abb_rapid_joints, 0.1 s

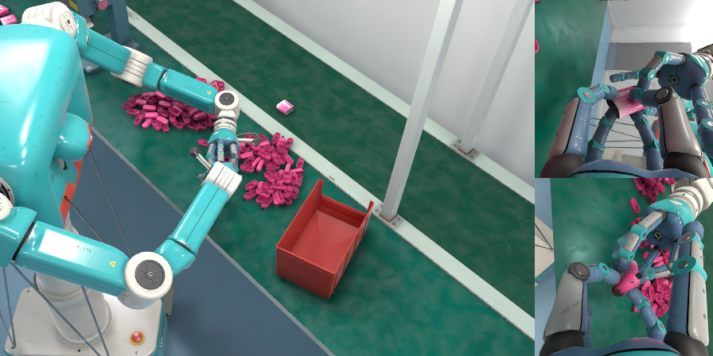R joints 62 20 -63 81 86 -55 58, 436 92 120, -8 67 -74, 100 7 -5, 16, tips 0 -15 114, 84 0 118, 0 14 114, -75 0 121. L joints 23 32 -28 80 -60 66 -46, 439 117 101, -1 -99 -16, 70 -12 70, 21, tips 0 18 122, 19 0 123, 0 -16 123, -17 0 123. Torso joints 449. Camera 539 -938 1376, 1 64 -77, 100 2 3
T_ROB_R: MoveAbsJ [61.7,19.7,-63.3,81.5,85.7,-55.1,58.1], vmax, fine, tool0;
T_ROB_R: g_MoveTo 16.5;
T_ROB_R: Set_thumb [0.0,-15.5,113.9];
T_ROB_R: Set_index [84.4,0.0,117.9];
T_ROB_R: Set_middle [0.0,14.4,114.2];
T_ROB_R: Set_ring [-75.3,0.0,121.4];
T_ROB_L: MoveAbsJ [23.1,32.3,-27.9,80.1,-60.0,66.1,-45.5], vmax, fine, tool0;
T_ROB_L: g_MoveTo 21.0;
T_ROB_L: Set_thumb [0.0,17.9,122.0];
T_ROB_L: Set_index [19.3,0.0,122.7];
T_ROB_L: Set_middle [0.0,-16.5,122.8];
T_ROB_L: Set_ring [-17.0,0.0,122.5];
Set_torso [449.5];

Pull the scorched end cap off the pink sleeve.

T_ROB_R: MoveAbsJ [61.8,19.9,-63.4,81.8,85.4,-55.1,58.6], vmax, fine, tool0;
T_ROB_R: g_MoveTo 42.1;
T_ROB_R: Set_thumb [0.0,-25.3,111.8];
T_ROB_R: Set_index [91.7,0.0,112.3];
T_ROB_R: Set_middle [0.0,31.6,110.1];
T_ROB_R: Set_ring [-90.3,0.0,113.4];
T_ROB_L: MoveAbsJ [23.0,32.4,-28.0,80.2,-60.1,66.1,-45.3], vmax, fine, tool0;
T_ROB_L: g_MoveTo 6.1;
T_ROB_L: Set_thumb [0.0,-9.6,103.0];
T_ROB_L: Set_index [-18.8,0.0,92.6];
T_ROB_L: Set_middle [0.0,21.0,91.6];
T_ROB_L: Set_ring [19.5,0.0,91.4];
